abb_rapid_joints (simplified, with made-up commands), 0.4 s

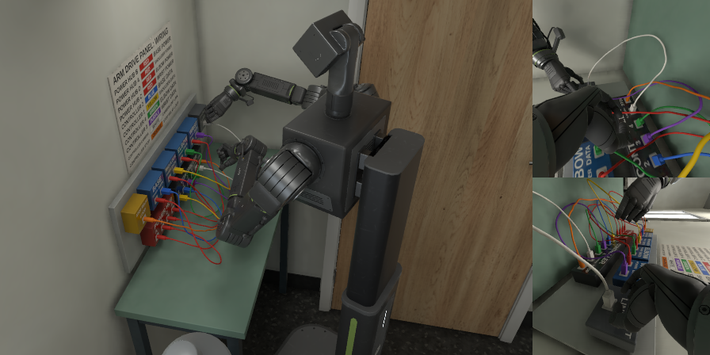R joints 56 35 -42 56 106 -67 -131, 673 -221 1066, 70 28 -66, -37 93 1, 9, tips 14 24 90, 14 55 91, 6 37 62, -8 34 55, -18 33 49. L joints 30 0 -61 97 -17 -76 -8, 513 -80 1001, 60 43 -68, -56 83 2, 3, tips 15 -27 89, 15 -51 90, 5 -36 62, -9 -34 55, -18 -33 50. Torso joints 854. Base. Camera -384 962 1975, 45 -66 -60, -83 -56 0
T_ROB_R: MoveAbsJ [56.1,35.4,-41.8,56.5,105.6,-67.0,-130.5], v10, fine, tool0;
T_ROB_R: g_MoveTo 9.5;
T_ROB_R: Set_thumb [14.4,23.9,90.2];
T_ROB_R: Set_index [14.5,55.1,91.5];
T_ROB_R: Set_middle [5.7,36.9,62.0];
T_ROB_R: Set_ring [-8.1,34.1,55.2];
T_ROB_R: Set_little [-18.3,33.0,49.4];
T_ROB_L: MoveAbsJ [30.4,0.4,-60.7,97.2,-17.5,-76.3,-8.2], v10, fine, tool0;
T_ROB_L: g_MoveTo 3.3;
T_ROB_L: Set_thumb [14.7,-27.4,89.4];
T_ROB_L: Set_index [15.2,-50.6,90.4];
T_ROB_L: Set_middle [5.2,-36.0,61.6];
T_ROB_L: Set_ring [-8.5,-34.1,54.5];
T_ROB_L: Set_little [-18.1,-32.7,49.6];
Set_torso [854.0];
Set_base [0.0,0.0,0.0];

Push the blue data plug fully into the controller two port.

T_ROB_R: MoveAbsJ [56.0,35.5,-41.7,56.5,105.7,-67.1,-130.6], v10, fine, tool0;
T_ROB_R: g_MoveTo 8.9;
T_ROB_R: Set_thumb [14.7,24.0,90.1];
T_ROB_R: Set_index [14.8,54.6,91.4];
T_ROB_R: Set_middle [5.7,36.8,61.7];
T_ROB_R: Set_ring [-8.2,34.0,55.2];
T_ROB_R: Set_little [-18.1,33.1,49.1];
T_ROB_L: MoveAbsJ [33.5,13.3,-60.0,96.0,-2.3,-63.2,-16.6], v200, fine, tool0;
T_ROB_L: g_MoveTo 6.9;
T_ROB_L: Set_thumb [14.8,-25.6,90.3];
T_ROB_L: Set_index [15.3,-53.5,91.0];
T_ROB_L: Set_middle [5.2,-37.1,62.0];
T_ROB_L: Set_ring [-8.6,-34.1,55.2];
T_ROB_L: Set_little [-18.1,-33.0,50.2];
